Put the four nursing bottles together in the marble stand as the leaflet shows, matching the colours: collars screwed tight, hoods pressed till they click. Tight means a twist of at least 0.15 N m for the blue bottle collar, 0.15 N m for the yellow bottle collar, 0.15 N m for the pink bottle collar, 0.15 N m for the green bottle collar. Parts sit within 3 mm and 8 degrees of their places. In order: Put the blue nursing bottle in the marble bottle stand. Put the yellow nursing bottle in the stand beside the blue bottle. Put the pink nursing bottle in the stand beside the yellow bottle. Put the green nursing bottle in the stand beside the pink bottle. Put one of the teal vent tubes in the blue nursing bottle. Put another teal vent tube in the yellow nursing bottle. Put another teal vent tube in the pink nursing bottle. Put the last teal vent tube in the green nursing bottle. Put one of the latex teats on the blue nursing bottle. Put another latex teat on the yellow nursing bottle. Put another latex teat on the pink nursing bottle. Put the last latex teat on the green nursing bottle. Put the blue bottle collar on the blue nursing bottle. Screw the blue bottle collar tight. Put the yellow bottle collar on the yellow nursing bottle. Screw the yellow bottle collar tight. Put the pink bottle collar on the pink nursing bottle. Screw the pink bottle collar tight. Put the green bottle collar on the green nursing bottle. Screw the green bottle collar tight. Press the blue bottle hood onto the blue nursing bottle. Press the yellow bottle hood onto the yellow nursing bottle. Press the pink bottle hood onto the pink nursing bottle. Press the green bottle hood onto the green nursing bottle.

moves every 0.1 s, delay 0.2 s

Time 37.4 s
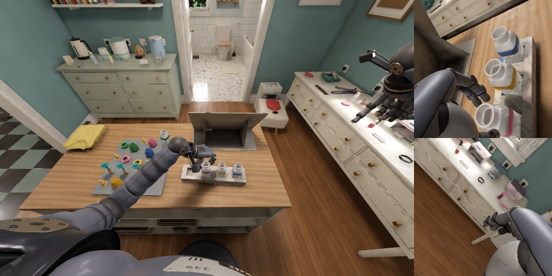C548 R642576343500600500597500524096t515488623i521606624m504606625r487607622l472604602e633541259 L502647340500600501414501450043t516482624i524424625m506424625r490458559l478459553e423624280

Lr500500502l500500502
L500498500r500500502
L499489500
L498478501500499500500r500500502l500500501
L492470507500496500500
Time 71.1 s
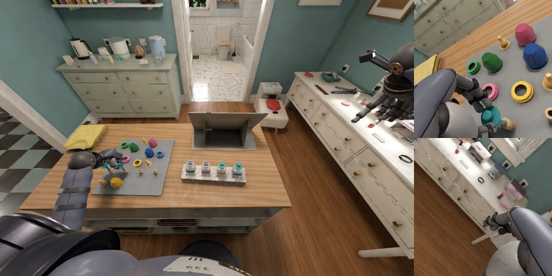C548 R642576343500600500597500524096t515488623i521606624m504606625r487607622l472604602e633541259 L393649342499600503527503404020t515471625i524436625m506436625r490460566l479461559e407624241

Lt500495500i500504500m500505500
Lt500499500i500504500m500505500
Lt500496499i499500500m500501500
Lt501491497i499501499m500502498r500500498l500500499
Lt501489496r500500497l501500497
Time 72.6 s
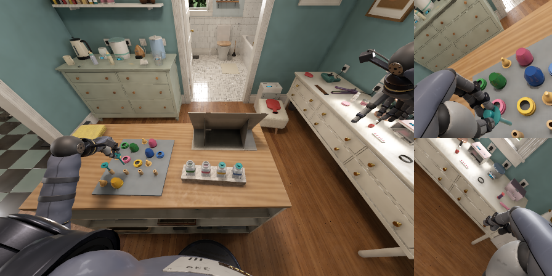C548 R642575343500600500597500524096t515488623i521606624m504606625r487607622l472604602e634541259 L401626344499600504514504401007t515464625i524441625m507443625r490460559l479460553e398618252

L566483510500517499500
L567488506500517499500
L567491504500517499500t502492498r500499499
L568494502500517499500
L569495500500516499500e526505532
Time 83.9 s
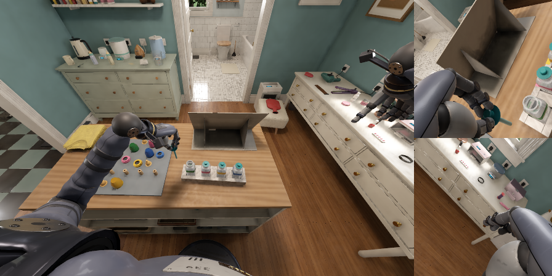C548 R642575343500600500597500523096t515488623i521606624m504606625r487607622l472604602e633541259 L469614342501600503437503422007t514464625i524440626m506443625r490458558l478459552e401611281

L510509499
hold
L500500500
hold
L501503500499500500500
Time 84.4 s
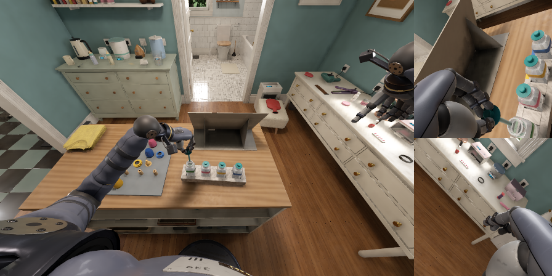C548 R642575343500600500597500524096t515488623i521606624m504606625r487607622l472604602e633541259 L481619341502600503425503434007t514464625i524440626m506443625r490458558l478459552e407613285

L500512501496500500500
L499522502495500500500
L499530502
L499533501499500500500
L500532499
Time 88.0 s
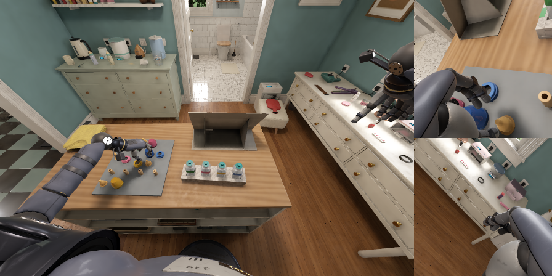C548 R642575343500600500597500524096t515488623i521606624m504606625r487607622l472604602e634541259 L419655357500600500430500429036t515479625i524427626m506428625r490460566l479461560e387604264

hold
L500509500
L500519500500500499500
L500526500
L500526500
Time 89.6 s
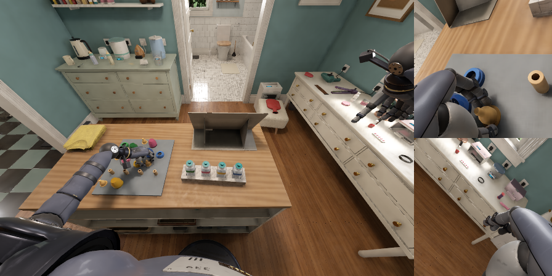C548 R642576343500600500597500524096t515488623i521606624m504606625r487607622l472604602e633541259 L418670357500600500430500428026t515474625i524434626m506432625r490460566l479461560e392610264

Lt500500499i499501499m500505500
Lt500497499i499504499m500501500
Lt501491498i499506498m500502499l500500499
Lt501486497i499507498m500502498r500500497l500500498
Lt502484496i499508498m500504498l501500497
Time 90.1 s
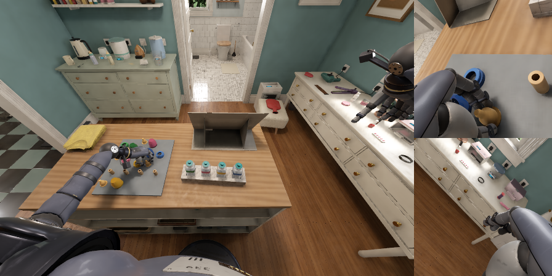C548 R642576343500600500597500524096t515488623i521606624m504606625r487607622l472604602e633541259 L418670357500600500430500428020t515473625i524438626m506438626r490460566l479461560e392609264

L501498500t502486496m500505498r500500497
L503490500r500500497l501499497
L507481501i498509497
L522478503500502500500r500500497l500500498
L539478504500503500500r500500497l500500498
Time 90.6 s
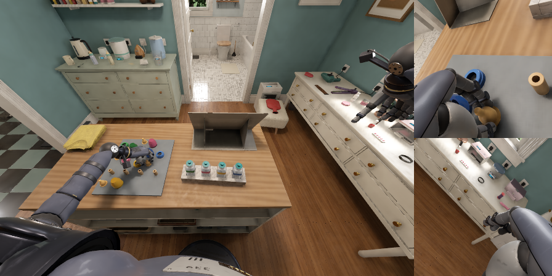C548 R642576343500600500597500524096t515488623i521606624m504606625r487607622l472604602e633541259 L419668357500600500430500428018t514470624i525438626m506437625r490460562l479461556e391609264

L554479503500504500500
L561479501500504500500r500499497l500499498e517511514
L564480499500504500500e522514516
L565480497500504500500
L565480495500504499500t503487497r500499499l500499499
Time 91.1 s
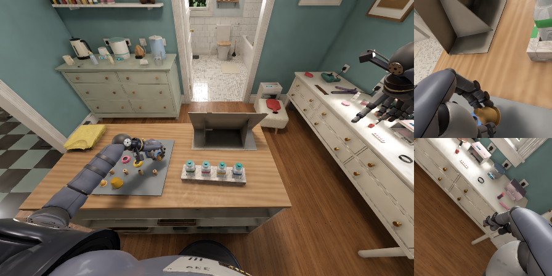C548 R642576343500600500597500523096t515488623i521606624m504606625r487607622l472604602e633541259 L440657358500600500426500432018t514471624i525439626m506437625r490460558l479460553e395611270

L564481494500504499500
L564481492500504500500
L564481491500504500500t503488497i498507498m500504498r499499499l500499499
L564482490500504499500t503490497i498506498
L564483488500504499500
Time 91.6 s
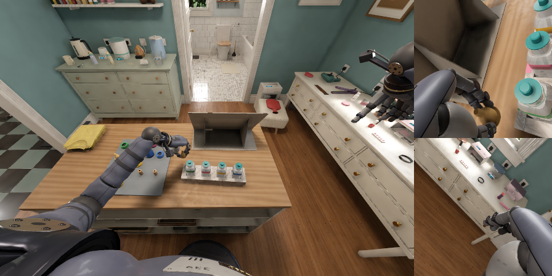C548 R642575343500600500597500523096t515488623i521606624m504606625r487607622l472604602e634541259 L475647356500600500422500438018t515471625i525439626m506437625r490458557l478459552e410617281

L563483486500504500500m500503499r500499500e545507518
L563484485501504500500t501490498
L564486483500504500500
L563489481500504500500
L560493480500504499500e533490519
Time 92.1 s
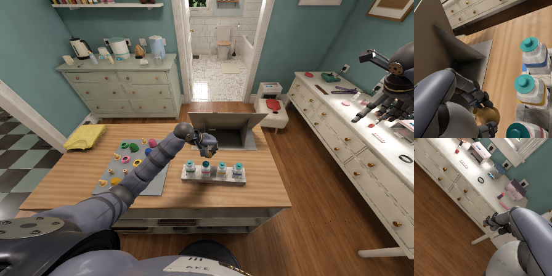C548 R642575343500600500597500523096t515488623i521606624m504606625r487607622l472604602e633541259 L510637349500600500417500444018t516471624i524439626m506437625r490457556l478458551e432620291

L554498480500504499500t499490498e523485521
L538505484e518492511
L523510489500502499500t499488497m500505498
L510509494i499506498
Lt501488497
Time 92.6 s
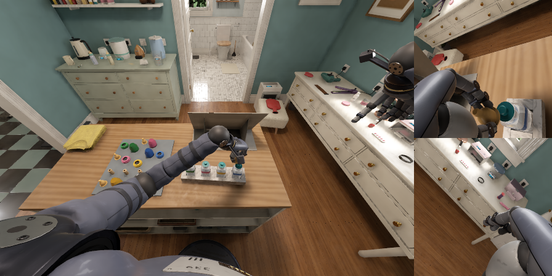C548 R642576343500600500597500523096t515488623i521606624m504606625r487607622l472604602e633541259 L539635339500600500414500449018t515471625i524439626m506437625r490457556l478458551e449617300

hold
hold
hold
Lt502487497m499506498
L500501500t502487496
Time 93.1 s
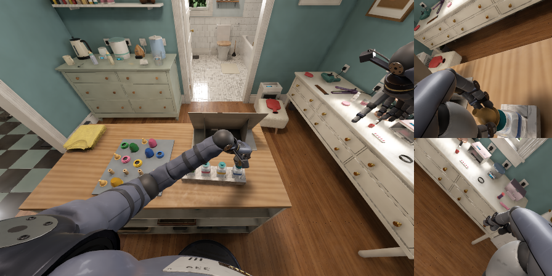C548 R642575343500600500597500524096t515488623i521606624m504606625r487607622l472604602e633541259 L542637338501600500413501450018t514471625i524439625m506437625r490457556l478458551e451617299

L500503499
L500505498t501487496i499507498
L500506499500500501500
L500505500
L500505500
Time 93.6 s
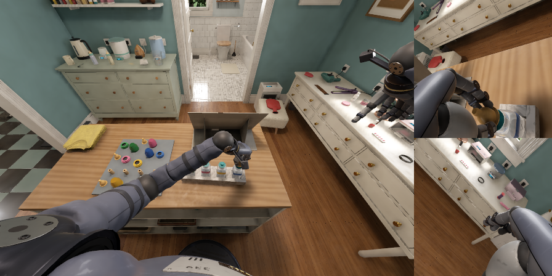C548 R642575343500600500597500524096t515488623i521606624m504606625r487607622l472604602e633541259 L542639337500600500413500450017t515470624i524439626m505437625r490457556l478458551e451618298

L500505500
L500505500
L500504500
hold
hold
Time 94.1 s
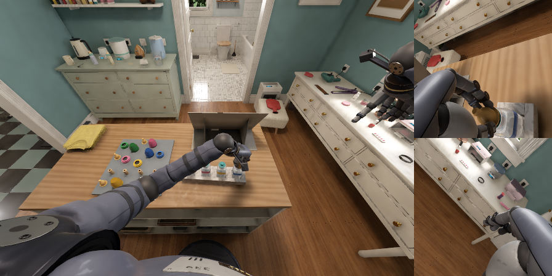C548 R642575343500600500597500524096t515488623i521606624m504606625r487607622l472604602e633541259 L542642338500600500413500450017t515470624i524439626m505437625r490457556l478458551e451618297

hold
Lt500493498i499504499m500504498
L500499500t500499500i500501500m500501500
Lt500501500i500499500m500499500
L500497500t500502500i500497500m500497500
L500487500t500503500i500496500m500496500
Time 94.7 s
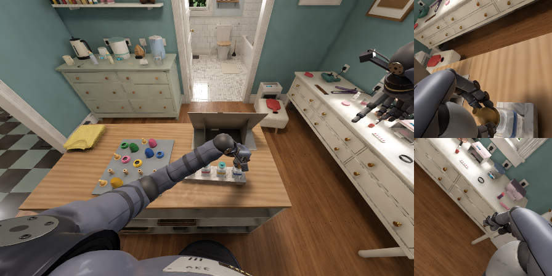C548 R642575343500600500597500524096t515488623i521606624m504606625r487607622l472604602e633541259 L542642338500600500413500450019t514472625i525439626m505436625r490457556l478458551e451618297

L499475501500499500500t500507500i500490500m500492500r500501502l500501501
L493464503500495500500i500491500r500502503l500502504e497486516
L484459507500491500500r500503505l501503504e489482520
L467464514500488500500i499498500m501499500r500501506l501501505e480486515
L452475520500486500500t501500500m501500500r500501505e471492507
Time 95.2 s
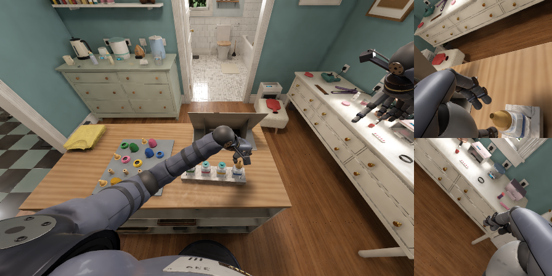C548 R642576343500600500597500524096t515488623i521606624m504606625r487607622l472604602e633541259 L539628339500600500417500444036t514478625i524428626m505428625r490459559l478460554e449613303

L444486524500485500500r500500504l500500503
L441495525500485500500
L440502525499485500500r500500502l500500502e463502488
L440505525499485501500e466503485
L440508526500485501500
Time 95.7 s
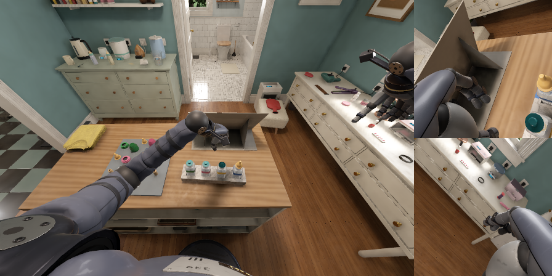C548 R642575343500600500597500524096t515488623i521606624m504606625r487607622l472604602e634541259 L513621350501600500433501426036t515479625i524428626m506428625r490460565l478461558e435611304

L440510526500485501500l501500501
L440512525500484500500
L441513525501484500500
L441514525500485501500
L441514525500485501500
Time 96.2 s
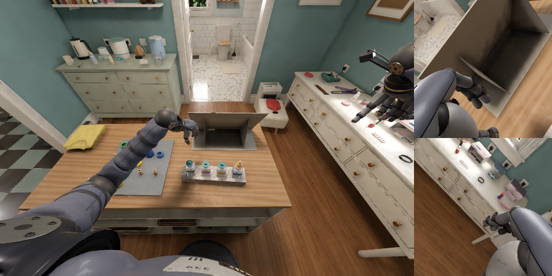C548 R642575343500600500597500524096t515488623i521606624m504606625r487607622l472604602e633541259 L481626364501600500457500410036t515479625i524428626m506428625r490460566l479461559e416611295

L442515525500485500500
L442515525501485500500
L441516525501485501500
L441517525500485501500
L442517525500484500500
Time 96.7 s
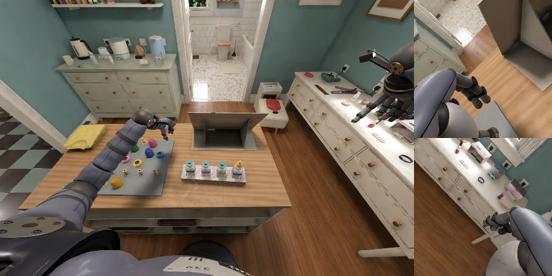C548 R642575343500600500597500524096t515488623i521606624m504606625r487607622l472604602e633541259 L449634377501600500483500401036t515479625i524428626m506428625r490460566l479461560e404608288

L443517525500484500500
L443518525501485501500
L444519524501485501500
L448523522500486500500
L455525520500487500500
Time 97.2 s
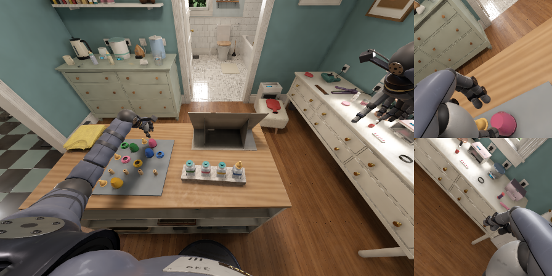C548 R642575343500600500597500524096t515488623i521606624m504606625r487607622l472604602e633541259 L415645392500600500515500401036t515478625i524428626m506428625r490460566l479461560e402605290

L469524514501490501500
L484521508501493501500
L495513503501496501500
hold
hold
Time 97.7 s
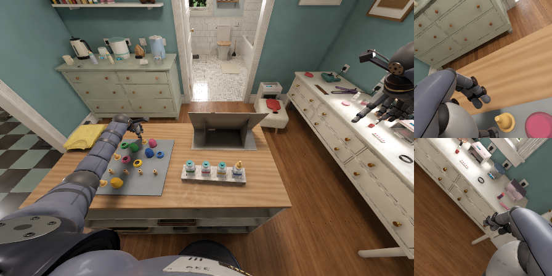C548 R642575343500600500597500524096t515488623i521606624m504606625r487607622l472604602e634541259 L400656398500600500530499405036t515478625i524428626m506428625r490460566l479461560e406604294

hold
L500510500
L500520500
L500526500
L500526500
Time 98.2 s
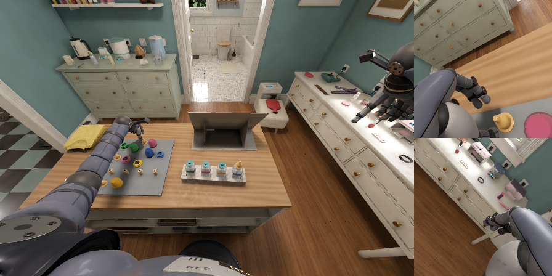C548 R642575343500600500597500524096t515488623i521606624m504606625r487607622l472604602e633541259 L400659398500600500531500405036t515478625i524428626m506428625r490460566l479461560e406605295

L500522500500500500500
L500515500
L500507500
L500503499
hold
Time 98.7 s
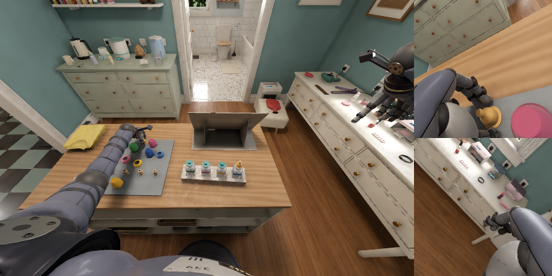C548 R642575343500600500597500524096t515488623i521606624m504606625r487607622l472604602e633541259 L400670398500600500531500405036t515478625i524428626m506428625r490460566l479461560e411607296

hold
Lt500495500i500506500m500504500
Lt500494500m500505500
Lt500494500i500507500m500505500
Lt500495500i500507500m500505500
Lt500495500i500507500m500505500
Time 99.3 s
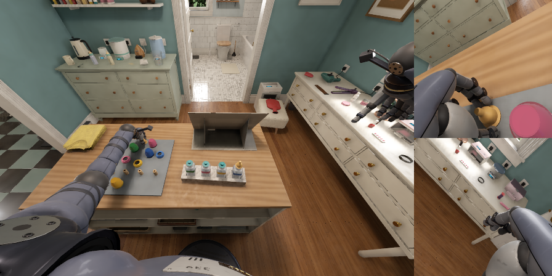C548 R642575343500600500597500524096t515488623i521606624m504606625r487607622l472604602e633541259 L400670398500600500531500405029t515475625i524432626m506431625r490460566l479461560e411607296

Lt500495500i500507500m500505500
Lt500500499i500501499m500505500
Lt500497499i500505499m500501500
Lt501492498i499506498m500502499r500500499l500500499
Lt501486497i499508498m500503498r500500497l500500497
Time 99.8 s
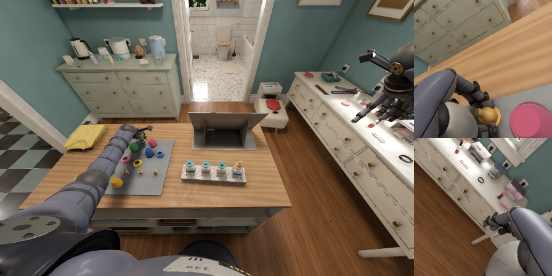C548 R642575343500600500597500524096t515488623i521606624m504606625r487607622l472604602e633541259 L400670398500600500531500405020t515472625i524438627m506437626r490460566l479461560e411607296

Lt501488497i499506498
L500498500i499507498r500500497
L501487499500501500500r500500497l501499498
L503475498500503500500t502490498i498507498l501499498
L513464493500507500500
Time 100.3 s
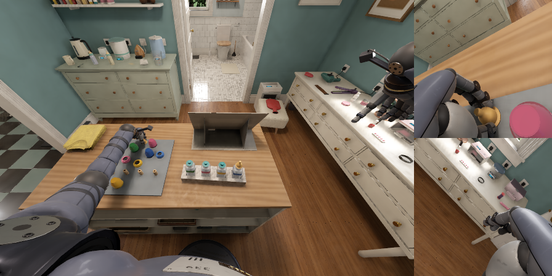C548 R642575343500600500597500524096t515488623i521606624m504606625r487607622l472604602e633541259 L400670398500600500531500405018t514471624i525439626m507437625r490460563l479460557e411607296

L525458487500510500500t503490498r500500497l500500498
L539462480499512500500
L550469476499512499500t503488497i499508498l500500498e487501485
L556476473499513499500t502487496m499504498r500499498l500499498e492503487
L557481472499513500500t502486496i498509497r500499498e498505490
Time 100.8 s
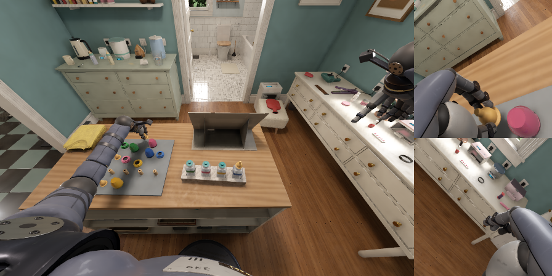C548 R642575343500600499597500524096t515488623i521606624m504606625r487607622l472604602e634541259 L410652393499600500518501402018t515471625i524439626m507438625r490460559l479460554e404607289

L558484472499513500500m500505498l500499498e502506493
L559486472500513499500r500499499
L559488471499513499500
L559489471499513500500
L560489472499513500500r499499499
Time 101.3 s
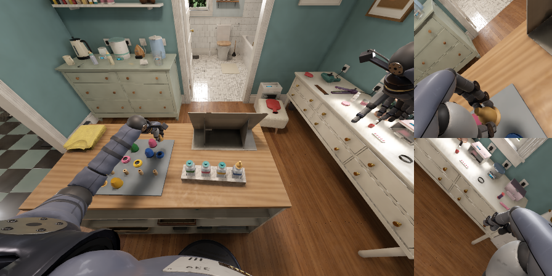C548 R642576343500600499597500523096t515488623i521606624m504606625r487607622l472604602e633541259 L440642378500600501494501400017t515470624i524438626m506438625r490459557l478458551e402610284

L560490472500512499500
L559491472500512499500
L559493471499513500500
L559493471499513500500
L559494471500513500500t502489497m500504499r500499500
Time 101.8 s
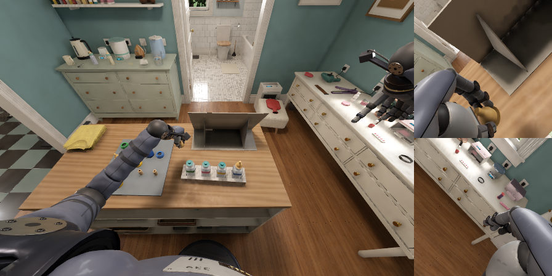C548 R642576343500600499597500523096t515488623i521606624m504606625r487607622l472604602e633541259 L472636363500600500472500404017t515470624i524438626m507438625r490458556l478458551e411615286

L559495472500513500500t502488497
L559497472499512499500t502490498i499508498m500503499
L556500473500512499500
L550504475500511500500
L537509482500508500500
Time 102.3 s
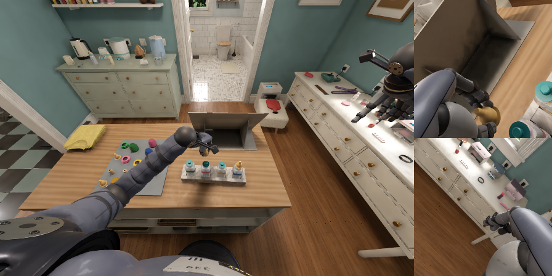C548 R642576343500600500597500523096t515488623i521606624m504606625r487607622l472604602e633541259 L504633348500600500450500414018t515471625i524439626m507438625r490457556l478458551e428619292

L523512489500506499500
L510509494
hold
hold
hold
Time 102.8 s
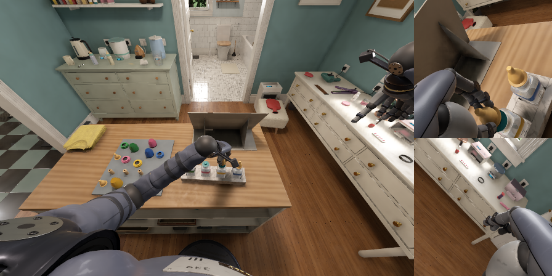C548 R642576343500600500597500524096t515488623i521606624m504606625r487607622l472604602e633541259 L522637339500600500438500421018t515471625i525439626m507438625r490457556l478458551e439622291

L500500500
L500502500499500500500
L499504500
L499505500499500499500
L499506500t503489497i498508497
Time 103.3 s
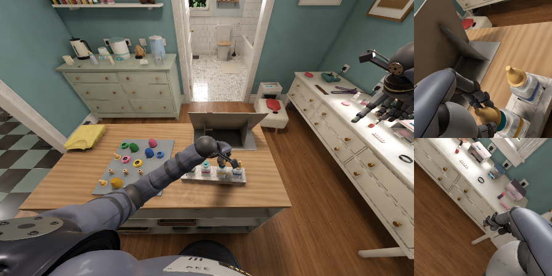C548 R642576343500600500597500524096t515488623i521606624m504606625r487607622l472604602e633541259 L522638339500600500438500421018t515471625i525439626m507438625r490457556l478458551e439622291

L499506500
L500506500
L500506500
L500505500
hold
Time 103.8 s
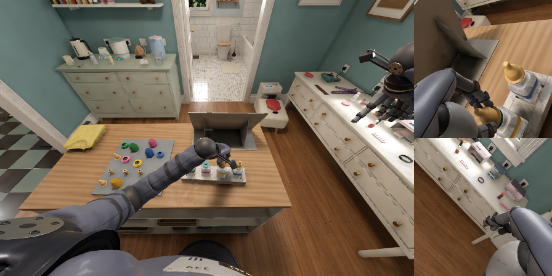C548 R642576343500600500597500524096t515488623i521606624m504606625r487607622l472604602e633541259 L521641339501600499438500421018t516471625i525439626m507438625r490457556l478458551e438622290

hold
hold
Lt501494499i499504499m500501500
Lt499500500i500501500m500501500
Lt500502500i500498500m500498500
Lt500503500i500497500m500497500
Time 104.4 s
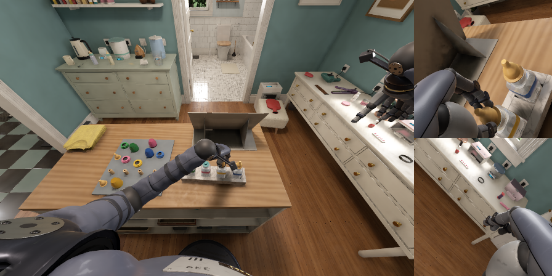C548 R642576343500600500597500524096t515488623i521606624m504606625r487607622l472604602e633541259 L521642339501600499438500421018t516471625i525438626m507438625r490457556l478458551e438623289

Lt501503500i500496500m500496500
Lt500507500i500490500m500492500r500501502l500501501
Li499491499r500502504l501503503
Lt499504499i499494499r500501503l501502505
Lm500498500r500501506
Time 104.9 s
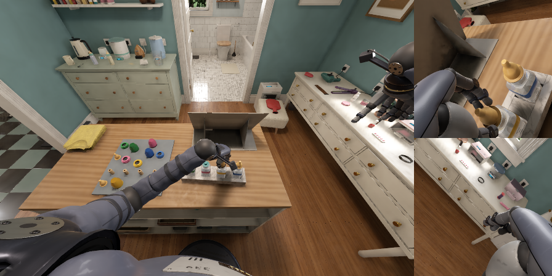C548 R642576343500600500597500524096t515488623i521606624m504606625r487607622l472604602e633541259 L521642339501600499438500421031t516477625i525431626m507431625r490458557l478459551e438623289

Ll500500502
Lr500501505l500499503
Lt500499500l500500503
L500493499r500500502
L500482499r500500501
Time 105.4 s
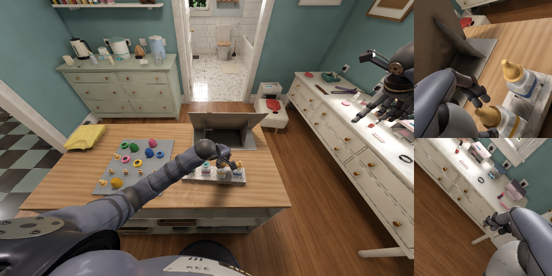C548 R642576343500600500597500524096t515488623i521606624m504606625r487607622l472604602e633541259 L521642339501600499438500421037t515479624i524427625m507428625r490460565l478460557e438623289

L496476503500498500500i500501500l500500501
L488479509500495500500
L474484516500492500500
L457489522500488500500e476493503
L445494525500485500500e467493499
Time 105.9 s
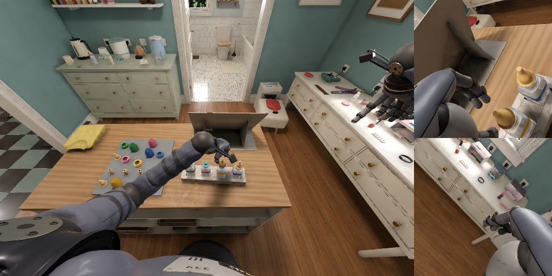C548 R642576343500600500597500523096t515488623i521606624m504606625r487607622l472604602e633541259 L518633342501600499442500418036t515478624i524428625m507428625r490460566l478461559e438621292

L438498524500484501500
L435501520500484501500
L435503516500483500500
L435504513500483500500
L434505510500483501500
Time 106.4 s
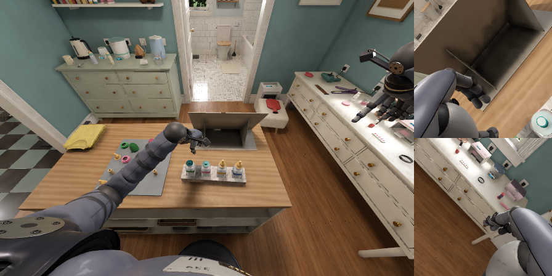C548 R642575343500600500597500524096t515488623i521606624m504606625r487607622l472604602e633541259 L487631353501600499467500406035t515478624i524428625m507428625r490460566l478461559e421618290

L433506506500484501500
L432507503500484501500
L433508499500483501500
L433509496500483501500
L434509493500483500500
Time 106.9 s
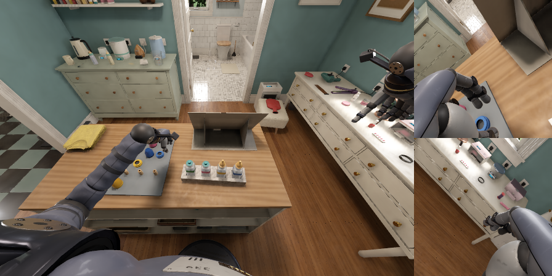C548 R642575343500600500597500524096t515488623i521606624m504606625r487607622l472604602e634541259 L447634357501600500501500400035t515478624i524428625m507428625r490460566l478461559e399612274

L434509490500483500500
L435510486500483501500
L435510483500484501500
L436511480500484501500
L438512477500483501500
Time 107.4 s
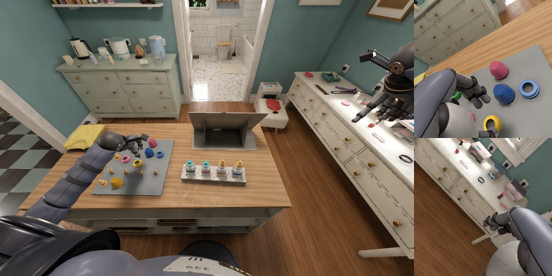C548 R642575343500600500597500524096t515488623i521606624m504606625r487607622l472604602e633541259 L415639352501600500529500404035t515478624i524428625m507428625r490460566l478461559e388607259

L440513473500483501500
L442514470499483501500
L446516468499484501500
L451520467500485501500
L463522471500487501500e509503476
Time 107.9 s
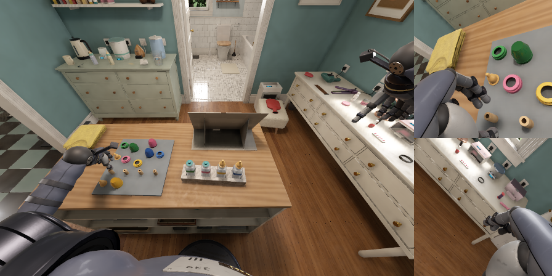C548 R642575343500600500597500524096t515488623i521606624m504606625r487607622l472604602e633541259 L383646338501600500557499418035t515478624i524428625m507428625r490460566l478461559e386605239

L478522480500490501500
L490517490500494501500
L497509497
L500502500500499500500
hold
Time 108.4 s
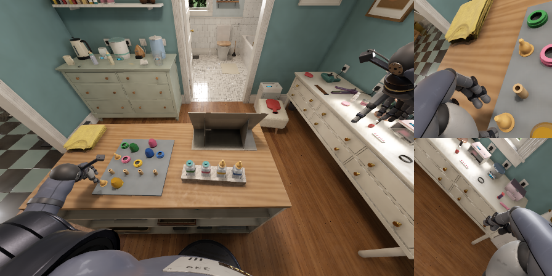C548 R642575343500600500597500524096t515488623i521606624m504606625r487607622l472604602e634541259 L368656327500600500571500429035t515478624i524428625m507428625r490460566l478461559e391608228

L500499500
L500504500
L500514501
L500523501
L500527500
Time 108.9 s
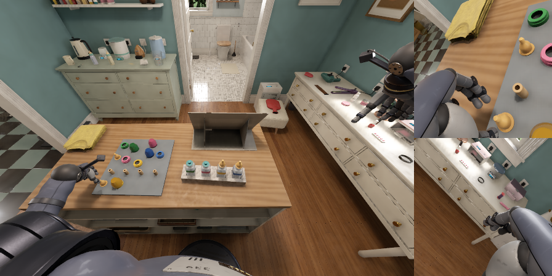C548 R642576343500600500597500523096t515488623i521606624m504606625r487607622l472604602e633541259 L368658327500600500571500430035t515478624i524428625m507428625r490460566l478461559e391609229

L500524500
L500518500
L500511500
hold
hold
